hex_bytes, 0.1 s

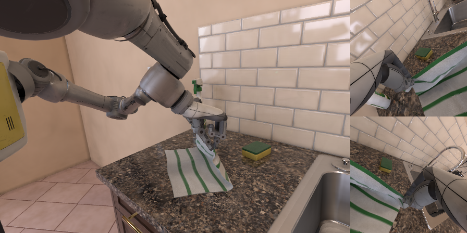R 92 244 518, 15 99 2, 98 -15 14, 0, tips 17 43 134, 18 55 135, 7 49 68, -11 46 60. L 61 254 744, 17 99 2, -98 17 -13, 0, tips 18 -46 133, 18 -58 136, 7 -49 68, -11 -47 60. Camera 1284, -2 28 96, 100 7 0

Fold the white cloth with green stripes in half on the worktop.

80478E82D7DE7FD800FFF80080C80C80080080080080080080080080080186C82B83A81A7FBFFF800800800800800800800800800800800800
